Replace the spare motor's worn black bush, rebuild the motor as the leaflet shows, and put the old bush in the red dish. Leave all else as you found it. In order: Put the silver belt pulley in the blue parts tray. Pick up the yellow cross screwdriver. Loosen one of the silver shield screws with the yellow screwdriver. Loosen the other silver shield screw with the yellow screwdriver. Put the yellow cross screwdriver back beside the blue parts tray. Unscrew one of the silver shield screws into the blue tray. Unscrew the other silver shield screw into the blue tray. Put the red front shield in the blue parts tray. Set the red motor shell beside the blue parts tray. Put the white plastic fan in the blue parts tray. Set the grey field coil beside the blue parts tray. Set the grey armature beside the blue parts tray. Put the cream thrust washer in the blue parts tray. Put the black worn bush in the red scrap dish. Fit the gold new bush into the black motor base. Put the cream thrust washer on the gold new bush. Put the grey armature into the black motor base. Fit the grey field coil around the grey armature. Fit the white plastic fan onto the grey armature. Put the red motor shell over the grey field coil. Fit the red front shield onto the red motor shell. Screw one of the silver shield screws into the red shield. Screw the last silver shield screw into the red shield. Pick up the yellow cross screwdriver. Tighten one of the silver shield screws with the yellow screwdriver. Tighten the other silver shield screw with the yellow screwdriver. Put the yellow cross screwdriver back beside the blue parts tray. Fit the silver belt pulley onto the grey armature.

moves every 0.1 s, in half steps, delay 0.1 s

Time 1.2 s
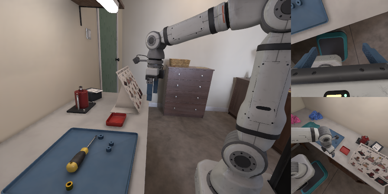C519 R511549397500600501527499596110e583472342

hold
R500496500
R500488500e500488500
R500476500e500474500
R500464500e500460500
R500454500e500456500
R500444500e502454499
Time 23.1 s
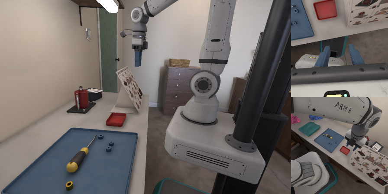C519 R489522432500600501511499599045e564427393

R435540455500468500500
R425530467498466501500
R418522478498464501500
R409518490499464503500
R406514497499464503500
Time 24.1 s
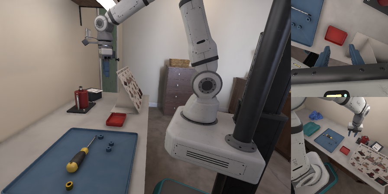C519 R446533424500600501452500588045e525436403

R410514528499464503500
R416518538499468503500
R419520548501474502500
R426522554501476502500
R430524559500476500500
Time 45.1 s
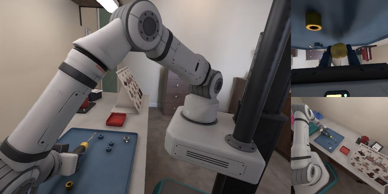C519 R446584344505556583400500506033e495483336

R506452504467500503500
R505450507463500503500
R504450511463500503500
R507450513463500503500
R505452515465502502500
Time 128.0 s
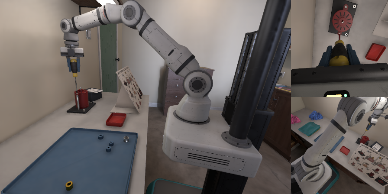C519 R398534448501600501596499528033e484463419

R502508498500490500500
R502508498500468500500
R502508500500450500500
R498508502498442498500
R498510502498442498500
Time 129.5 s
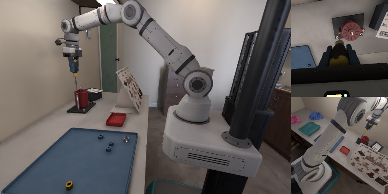C519 R398534449498600501499499600033e485462419

R498510500500442498500
R498510500500442498500
R502510500500442500500
R502510500500442500500
R502510500500442500500
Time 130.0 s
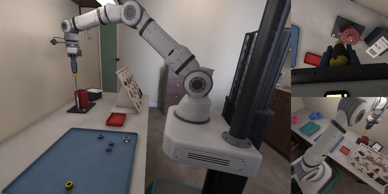C519 R398534449499600500451499587033e485462419

R498510500500444498500
R498510500500444498500
R498510500500442498500
R502510500500442500500
R502510500500442500500
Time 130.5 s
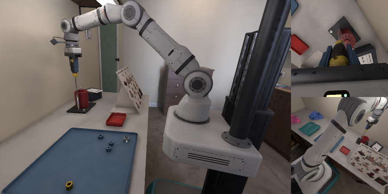C519 R398534450499600500416499554033e485463419

R502508500500442500500
R498510500500442498500
R498510500500442498500
R498510500500442498500
R500510500500442500500
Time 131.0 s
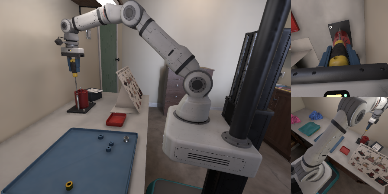C519 R397534450499600500400499506033e484463419

R500510500500442500500
R500508500500442500500
R502504500500456500500
R502498500500480500500
R502498500500500500500
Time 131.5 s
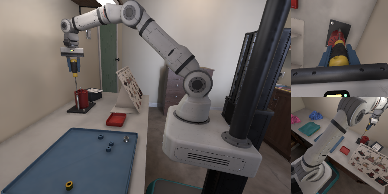C519 R397534449499600500405499468033e485462419

R498498500500508498500
R498496500500508498500
hold
R504494499500502502500
R504492499
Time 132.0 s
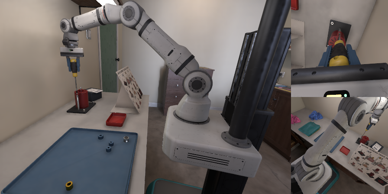C519 R397533449500600499404500472033e485463419

hold
hold
hold
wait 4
R500498500
R500498500500506500500
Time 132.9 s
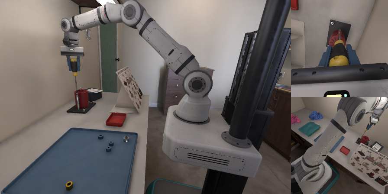C519 R397533449499600499404499473033e485462419

R500498500500536500500
R500498500500568500500
R500498500500586500500
R502498500500590500500
R502500500500592500500
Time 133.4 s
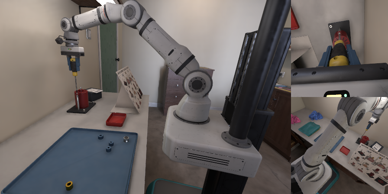C519 R397532450499600500404499527033e485462419

R500500500500592500500
R500500498500590500500
R500498498500590500500
R500498500500592500500
R500498500500592500500
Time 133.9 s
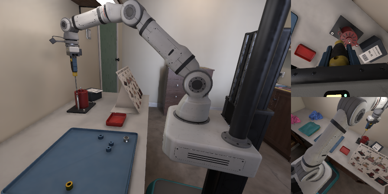C519 R398532449499600501453499588033e485462418

R501500504498590500500
R500500500500590500500
R500500500500592500500
R500500498500592500500
R500498500500592500500
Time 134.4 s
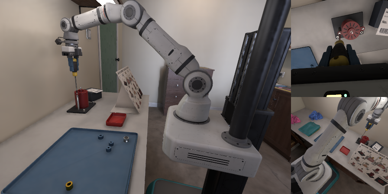C519 R398533449500600501531499595033e485463418

R502498502500590500500
R502500500500590500500
R500500500500592500500
R500498500500592500500
R500498500500586500500
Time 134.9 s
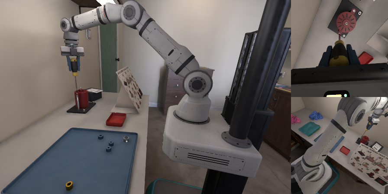C519 R398533448501600501590499544033e484463419

R504498499500556502500
hold
hold
hold
hold
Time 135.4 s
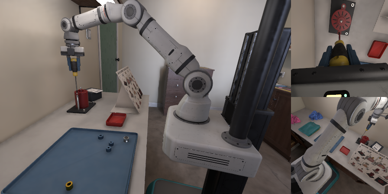C519 R398533448500600501598500521033e485462418

R500500500
R500502500
R500504500
R500506500
R500506500
R500506500
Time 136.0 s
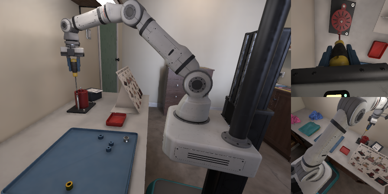C519 R398534448500600501598500521033e485462418

R500506500
hold
hold
hold
hold
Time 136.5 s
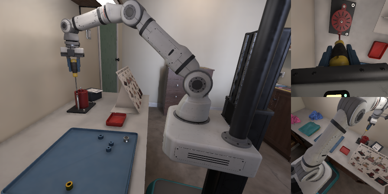C519 R398534448500600501598500521033e485462418

hold
R500506500
R502508500
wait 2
R498510500500488498500
R498510500500468498500
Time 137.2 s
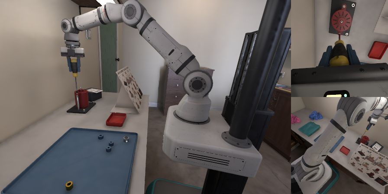C519 R398534448500600501597500523033e485462418

R498510500500450498500
R498510500500444498500
R502510500500442500500
R502510500500442500500
R502510500500442500500
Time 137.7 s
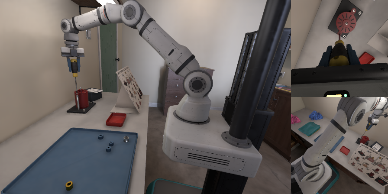C519 R398534448499600501576500565033e485462418

R500508500500442498500
R500510500500442498500
R500510500500442498500
R498510500500442498500
R500510500500442498500
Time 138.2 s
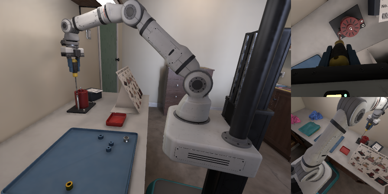C519 R398534449499600501536499593033e485462419

R498510500500442498500
R502510500500442500500
R502510500500442500500
R502510500500442500500
R500510500500442498500
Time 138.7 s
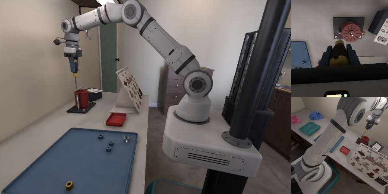C519 R398534449498600501487499599033e485462418

R500510500500442498500
R498510500500442498500
R498510500500442498500
R498510500500442498500
R502510500500442500500
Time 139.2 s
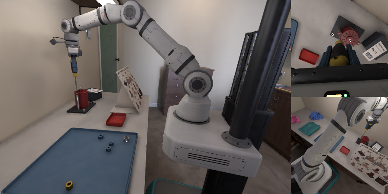C519 R398534449499600500441499581033e484463419

R502510500500442500500
R502510500500442500500
R498510500500442498500
R498510500500442498500
R498510500500442498500
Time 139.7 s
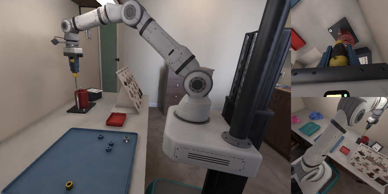C519 R397534450499600500409499542033e485463419

R500510500500442500500
R500510500500442500500
R500510500500442500500
R502510500500442500500
R500510500500442500500
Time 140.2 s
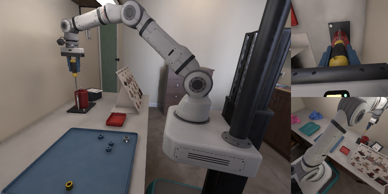C519 R397534449499600500400499493033e485463419

R498504500500456498500
R498498500500480498500
R500498500500500500500
R504498499500508502500
R500496500500508500500
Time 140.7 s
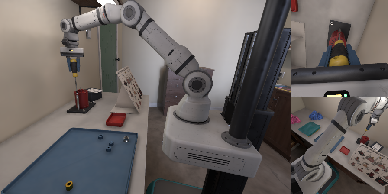C519 R397534449499600500403499477033e485463419

R500496500
R500494500
hold
R500494500
hold
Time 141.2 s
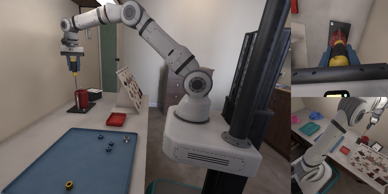C519 R397533449500600500402500479033e485463419

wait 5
R502498500
R502498500500520500500
R500498500500554500500
R500498500500580500500
R500500500500588500500
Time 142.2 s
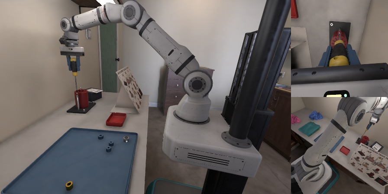C519 R397532450500600500400500503033e485463419

R500500502500590500500
R500500500500590500500
R500498500500592500500
R502498500500592500500
R502498500500592500500
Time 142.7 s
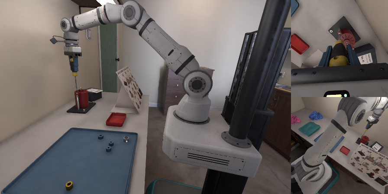C519 R398532449499600500432499574033e485463419

R500500500500590500500
R500500500500590500500
R500500500500590500500
R500498500500592500500
R500498500500592500500
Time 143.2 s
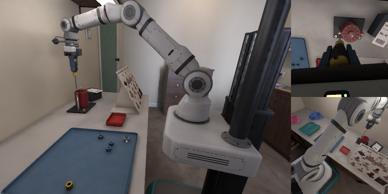C519 R398533449500600501505499600033e485463419

R500500500500592500500
R500500500500590500500
R500498500500590500500
R500498500500592500500
R500498500500592500500
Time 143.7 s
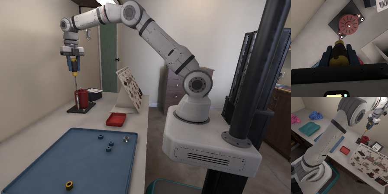C519 R398532448500600501576499566033e484463419

R500498500500592500500
R504498499500572502500
R504500499500538502500
hold
hold
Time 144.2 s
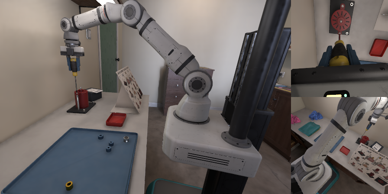C519 R398532448500600501599500514033e485462418

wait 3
R500498500
hold
R502502500
R502506500
R500506500
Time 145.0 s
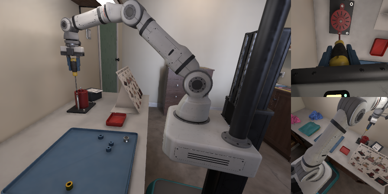C519 R398533448500600501599500514033e485462418

R500504500
R500504500
R502504500
hold
hold
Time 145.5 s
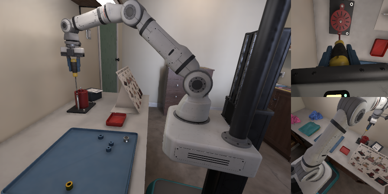C519 R398534448500600501599500514033e485462418

R500506500500500498500
hold
hold
R500504500
R500506500
R500508500
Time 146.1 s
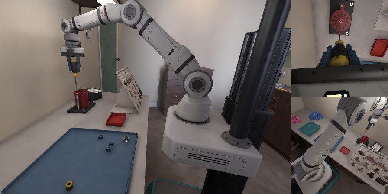C519 R398534448500600501599500514033e485462419

hold
R502510500500488500500
R498510500500468498500
R498510500500450498500
R500510500500444498500
R502510500500442500500
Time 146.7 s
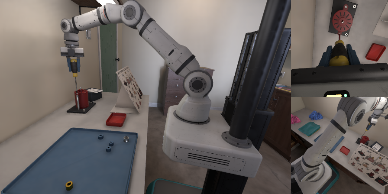C519 R398534448500600501593499537033e485463419

R502508500500442500500
R500508500500442498500
R500510500500442498500
R500510500500442498500
R500510500500442498500
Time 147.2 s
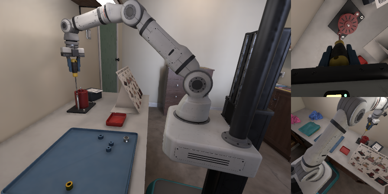C519 R398534448499600501563499577033e485462418

R500510500500442498500
R500510500500442498500
R500510500500442498500
R500510500500442498500
R502510500500442500500
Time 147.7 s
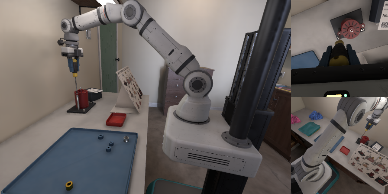C519 R398534449499600501518499598033e485462419

R502510500500442500500
R500510500500442498500
R500510500500442498500
R500510500500442498500
R500510500500442498500
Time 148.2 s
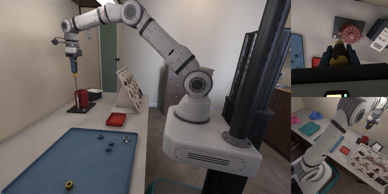C519 R398534449499600501469499595033e485462418

R500510500500442498500
R500510500500442498500
R502510500500442500500
R500510500500442498500
R500510500500442498500
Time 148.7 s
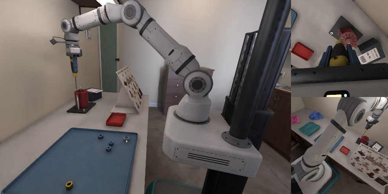C519 R398534449498600501427498568033e485462419

R500510500500442498500
R498510500500442498500
R498510500500442498500
R498510500500442498500
R502510500500442500500
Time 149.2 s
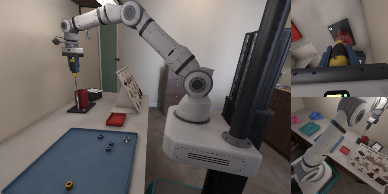C519 R397534450500600500403500525033e484463419

R502510500500442500500
R502510500500442500500
R499504504498456498500
R499498504498480498500
R500498500500500500500
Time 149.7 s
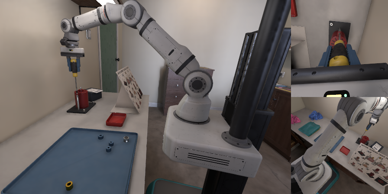C519 R397534450500600499402499481033e484463419

R502498498502508502500
R500496498502508500500
R498496500
R500496500
R502494500
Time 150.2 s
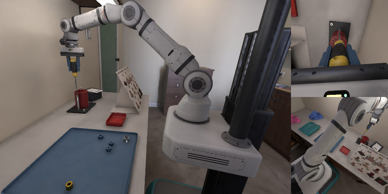C519 R397533450500600500401500486033e484463419

R500494500
hold
hold
hold
hold
hold
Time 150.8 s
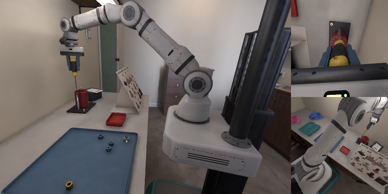C519 R397533450500600500401500486033e484463419

hold
R500498500
R500498500500506500500
R504498499500536502500
R504498499500568502500
R500498500500586500500
R497500505498590498500
R498502500500592500500
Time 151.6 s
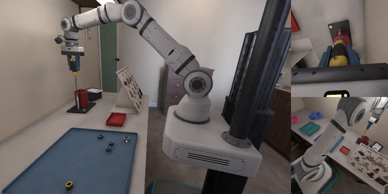C519 R397532450499600500405499532033e484463419

R502498500500592500500
R502496498500590500500
R500500500500590500500
R500502502500592500500
R502498500500592500500
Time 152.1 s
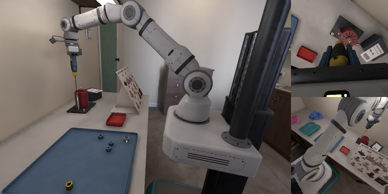C519 R398533450499600500457499590033e485463419

R502498500500590500500
R500498500500590500500
R500498498500592500500
R500498500500592500500
R500500500500590500500
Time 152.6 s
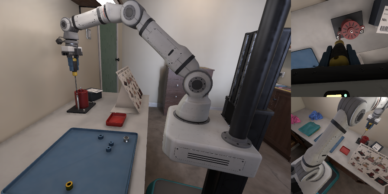C519 R398532449500600501536499593033e485463419

R500500500500590500500
R502500500500592500500
R502498500500592500500
R500498500500592500500
R500498500500586500500
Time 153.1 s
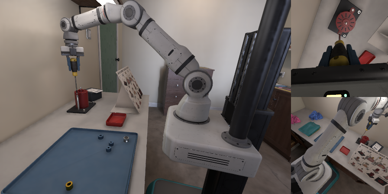C519 R398532448501600501592499539033e484463419

R500500500500556500500
hold
hold
hold
hold
hold
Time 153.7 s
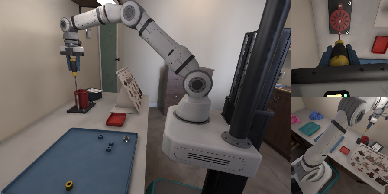C519 R397532448501600501600499508033e484463419

R502502500
R502504500
R500506500
R500506500
R500506500
R500506500
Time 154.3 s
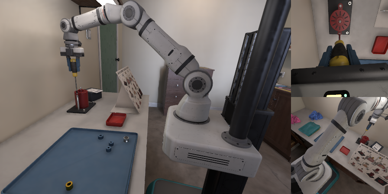C519 R397533448501600501600499508033e484463419

R500506500
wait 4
R500506500
hold
R500508500
hold
R500510500500488500500
R500510500500468500500
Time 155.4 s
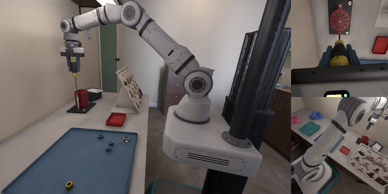C519 R397534448501600501600499508033e484463419

R500510500500450500500
R500508500500444500500
R502510500500442500500
R502510500500442500500
R498510500500442498500
